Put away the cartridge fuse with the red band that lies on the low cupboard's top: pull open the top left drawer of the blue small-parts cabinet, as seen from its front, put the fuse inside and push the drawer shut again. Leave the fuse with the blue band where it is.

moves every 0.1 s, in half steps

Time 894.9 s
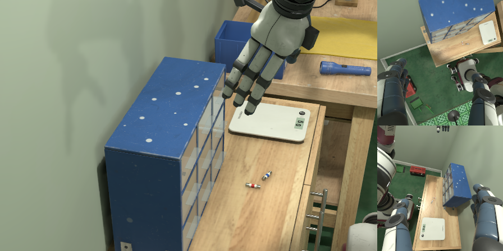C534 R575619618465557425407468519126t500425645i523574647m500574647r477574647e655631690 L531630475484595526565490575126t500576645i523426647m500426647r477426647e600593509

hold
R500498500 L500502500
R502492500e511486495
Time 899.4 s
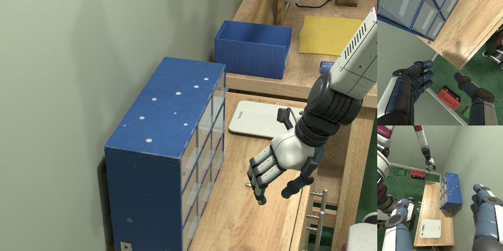C534 R575584618465557425407468519126t500425645i523574647m500574647r477574647e668580677 L537695479460591511590536524040t500536645i523478647m500478647r477478647e596570464

L501548530498520522500t500488500i500504500m500504500r500504500e521622317
L496548536499520526500t500487500e510634362
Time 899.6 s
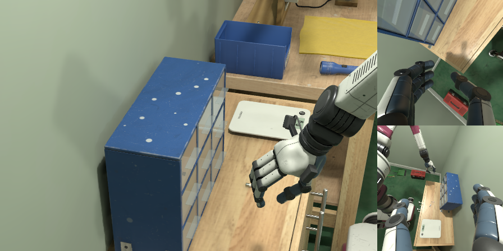C534 R576584618465557425407468519126t500425645i523574647m500574647r477574647e668580677 L537700483454588514588544516031t500529646i523480647m500480647r477480647e599583443

L493546542499522530500t500496499i500504499m500504499r500504499
L491542545500520532500t500489496i500507498m500507498r500507498
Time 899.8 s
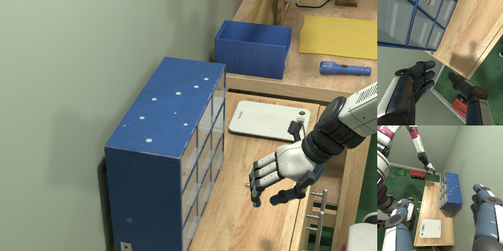C534 R575584618465557425407468519126t500425645i523574647m500574647r477574647e668580677 L536704487448584517585551510025t500525645i523482647m500482647r477482647e599597432

L489536547502518534500t500496499i500501499m500501499r500501499
L485530547502518534500t500491498i500503499m500503499r500503499
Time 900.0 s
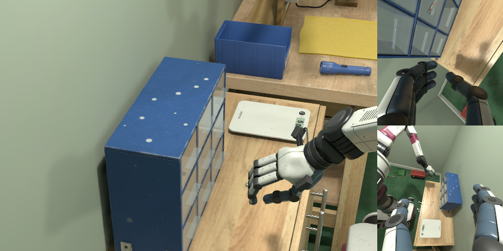C534 R575584618465557425407468519126t500425645i523574647m500574647r477574647e668580677 L534708493437575522577564504018t500520644i523485646m500485646r477485646e599612425

L481524544502516534500t500499502i500497501m500497501r500497501
L477518540502512534500t500499500i500499500m500499500r500499500
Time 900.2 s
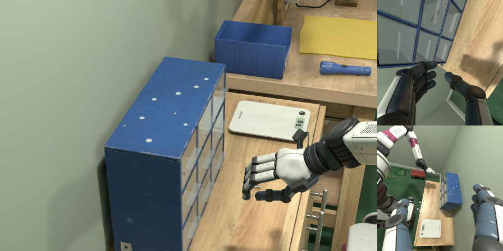C534 R575584618465557425407468519126t500425645i523574647m500574647r477574647e668580677 L531710498429566525568573500016t500518644i523484646m500484646r477484646e598623423

L476512538502510536500t500502501i500497501m500497501r500497501
L474504537504510537500
